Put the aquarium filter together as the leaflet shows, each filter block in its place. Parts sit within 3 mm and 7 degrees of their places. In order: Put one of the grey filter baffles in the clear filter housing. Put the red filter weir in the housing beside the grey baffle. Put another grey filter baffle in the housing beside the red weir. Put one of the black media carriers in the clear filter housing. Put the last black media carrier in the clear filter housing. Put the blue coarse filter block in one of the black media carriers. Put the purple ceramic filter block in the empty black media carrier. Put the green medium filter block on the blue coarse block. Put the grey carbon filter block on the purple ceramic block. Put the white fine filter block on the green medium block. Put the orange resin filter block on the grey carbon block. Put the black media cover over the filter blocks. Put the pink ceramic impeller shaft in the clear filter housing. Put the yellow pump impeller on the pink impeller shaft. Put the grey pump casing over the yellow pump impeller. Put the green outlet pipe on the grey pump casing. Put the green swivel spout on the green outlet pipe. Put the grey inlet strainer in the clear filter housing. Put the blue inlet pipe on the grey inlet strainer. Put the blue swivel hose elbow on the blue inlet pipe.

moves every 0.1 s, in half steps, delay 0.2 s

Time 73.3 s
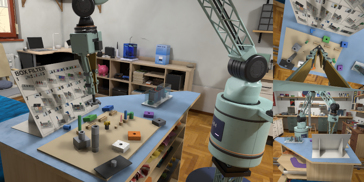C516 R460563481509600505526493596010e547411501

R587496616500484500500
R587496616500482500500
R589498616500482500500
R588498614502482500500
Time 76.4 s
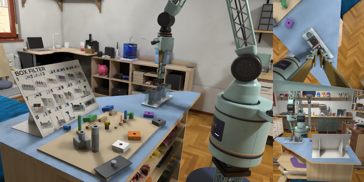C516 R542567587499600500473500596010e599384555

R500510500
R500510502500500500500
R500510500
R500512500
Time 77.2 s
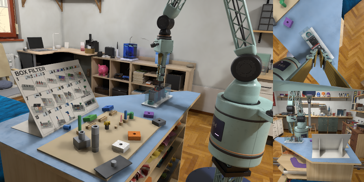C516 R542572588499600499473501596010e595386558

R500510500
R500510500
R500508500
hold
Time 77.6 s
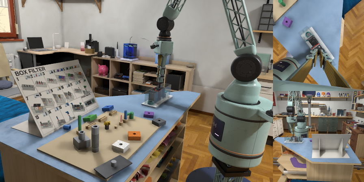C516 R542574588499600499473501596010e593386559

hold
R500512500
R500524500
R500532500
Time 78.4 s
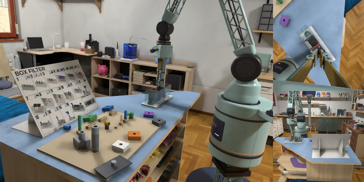C516 R542580587499600499473501596010e586390563

R500528500
R500524500
R500520500
R500514500
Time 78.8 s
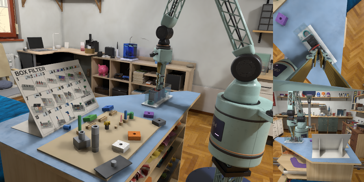C516 R542587588499600499473501596010e581393566

R500510500
hold
hold
R500500500
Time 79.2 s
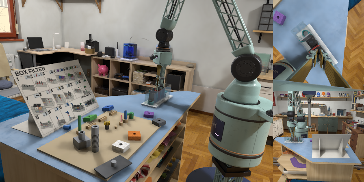C516 R542590587499600499473501596010e579394567

hold
hold
hold
R500500500500500500514
R500500500500500500507
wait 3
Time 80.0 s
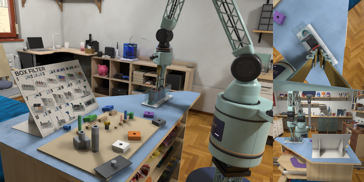C516 R542590587499600499473501596018e579394567

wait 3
R500484500
R500468500
R500452500
R495448497498498498500
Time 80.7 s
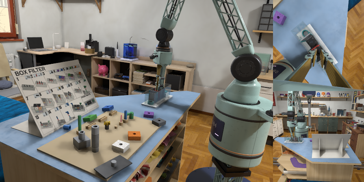C516 R542586587499600499473501596018e582393566

R476452482498490498500
R453464464496484499500
R427480449495478497500
R416490441493474497500
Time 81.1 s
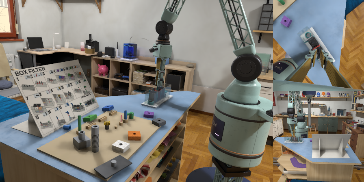C516 R537577584499600498467502594018e588388559

R409500436491470498500
R406502434490470500500
R406504434490470500500
R408504434490468500500
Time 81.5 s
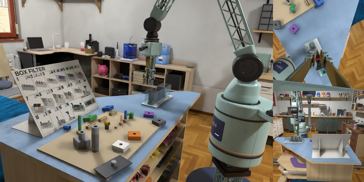C516 R520576572503600495449506586018e577392554

R408504434490468500500
R406504434490468500500
R407504436489470498500
R407506436491470498500
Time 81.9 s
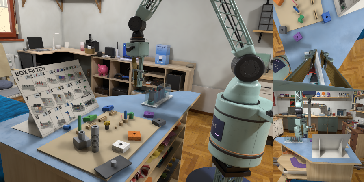C516 R501576559507599491432511572018e565398548

R409506436491470498500
R408506434492468500500
R407506436492470500500
R409506436492472500500
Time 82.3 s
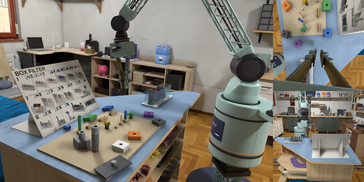C516 R482576546513599490418517555018e551406542

R416510441493474497500
R427514447495478497500
R441520458496482499500
R456522470496486501500
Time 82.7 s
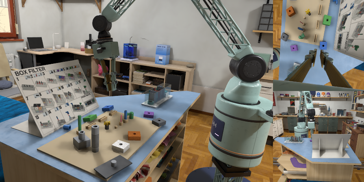C516 R465577534519598490410522539018e538417536

R472522483496492503500
R486520490496494503500
R495512497
hold
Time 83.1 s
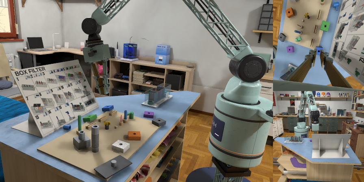C516 R459582529521597489408523531018e531422533

hold
hold
hold
hold
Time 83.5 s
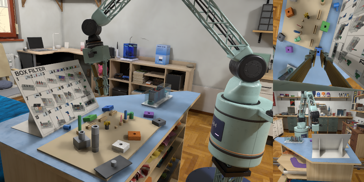C516 R459582529520597489407522531018e531422534

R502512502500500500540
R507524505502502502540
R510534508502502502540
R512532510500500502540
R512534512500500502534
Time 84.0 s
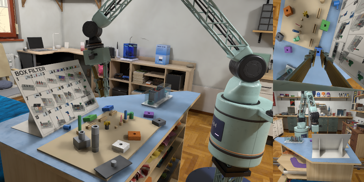C516 R460587530519598490408522532039e530423534

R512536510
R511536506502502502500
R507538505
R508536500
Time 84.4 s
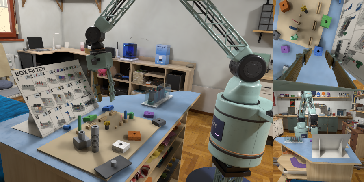C516 R462593532518598490408521532066e528425535

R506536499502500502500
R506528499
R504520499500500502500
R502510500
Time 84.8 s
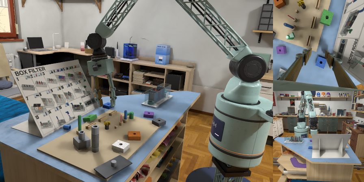C516 R464601532518598491408520533066e526428535

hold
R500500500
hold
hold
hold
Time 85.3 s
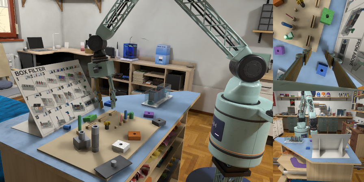C516 R464602532517598491407520532066e525429535

R498486500
R497472505500500502500
R497460519503502506500
R501462536506504509500
R503472550506506511500
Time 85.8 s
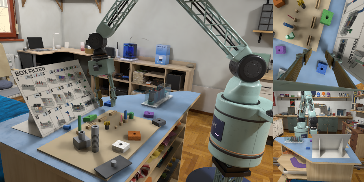C516 R463597533516598491407518533066e528425535

R506486556506506511500
R504498556506506509500
R504504556508506511500
R502516557508506511500
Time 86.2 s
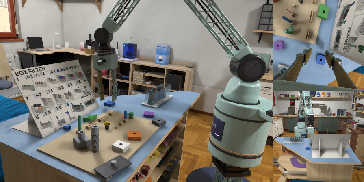C516 R464593544508600494408509537066e534420540

R503526548508506511500
R502536532507504507500
R502536512
R500530500505500503500
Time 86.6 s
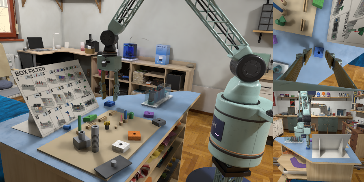C516 R465598554501600498409502541066e535420545

R500522500
R500510500
hold
hold
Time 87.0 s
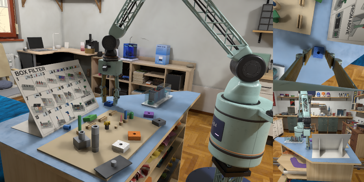C516 R465603554500600500409500541066e533422544

hold
hold
R500500500500500500468
hold
hold
